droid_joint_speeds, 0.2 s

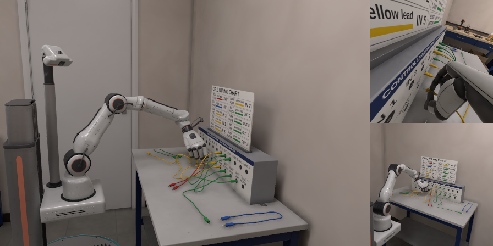R joints -8 28 82 -67 80 103, 752 -54 48, 34 -2 -94, -8 -100 -1, 0, tips 26 53 154, 26 78 157, 9 64 89, -14 61 79, -31 60 72. Torso joints 284. Base. Camera 78 -1394 573, 37 91 -20, 93 -37 4

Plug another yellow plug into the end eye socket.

[0.03, 0.20, -0.39, 0.05, 0.39, -0.54, 1.00, -0.004, -0.010, 0.007, -0.003, 0.010, 0.005, 0.000, 0.000, 0.000, 0.001, 0.005, -0.003, 0.000, 0.000, 0.000, 0.000, 0.000, 0.000, 0.00]
